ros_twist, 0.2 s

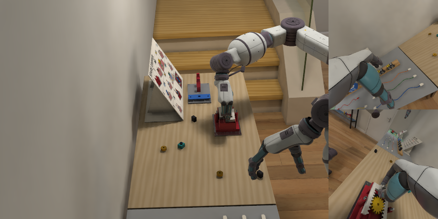R 695 -254 84, -2 5 -100, 8 100 5, 4, tips 23 39 153, 25 72 155, 9 56 79. L 614 432 350, 0 0 -100, -100 0 0, 119, tips 21 14 152, 30 -130 154, 6 -130 154. Base. Camera 872 1467 1257, 5 -84 -54, -100 -2 -7

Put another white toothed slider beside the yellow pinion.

right_twist: {linear: {x: -0.006, y: 0.001, z: 0.015}, angular: {x: 0.01, y: -0.16, z: 0.04}}
right_gripper: {position: 0.000}
right_thumb: {thumb_x: 0.000, thumb_y: 0.000, thumb_z: 0.000}
right_index: {index_x: 0.000, index_y: 0.000, index_z: 0.000}
right_middle: {middle_x: 0.000, middle_y: 0.000, middle_z: 0.000}
left_twist: {linear: {x: 0.000, y: 0.000, z: 0.000}, angular: {x: 0.00, y: 0.00, z: 0.00}}
left_gripper: {position: 0.119}
left_thumb: {thumb_x: 0.000, thumb_y: 0.000, thumb_z: 0.000}
left_index: {index_x: 0.000, index_y: 0.000, index_z: 0.000}
left_middle: {middle_x: 0.000, middle_y: 0.000, middle_z: 0.000}
cmd_vel: {linear: {x: 0.000, y: 0.000}, angular: {z: 0.00}}
